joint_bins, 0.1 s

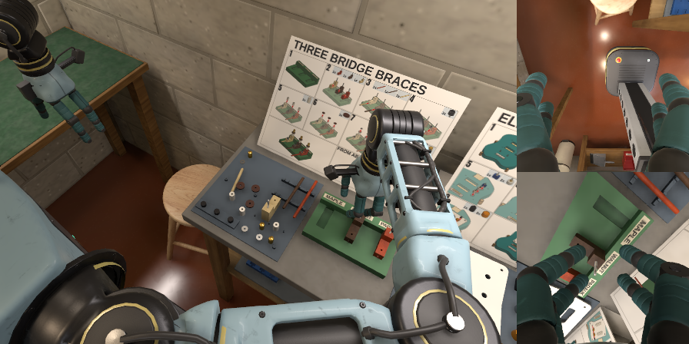R joints 87 62 -92 88 89 -85 -9, 511 -352 964, 0 1 -100, 81 59 0, 34, tips 19 -25 131, 19 25 131, -19 25 131, -19 -25 131. L joints -7 126 13 140 -62 65 -39, 319 250 1047, 0 0 -100, 0 -100 0, 112, tips 19 66 131, 19 -66 131, -19 -66 131, -19 66 131. Torso joints 731. Base. Camera 93 -344 1553, 51 29 -81, 52 -86 2

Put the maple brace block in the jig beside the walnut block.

129 126 127 134 128 128 103 78 128 128 128 128 128 128 128 128 128 128 128 128 128 128 128 128 128 128 128 255 128 128 128 128 128 128 128 128 128 128 128 128 128 128 128 128
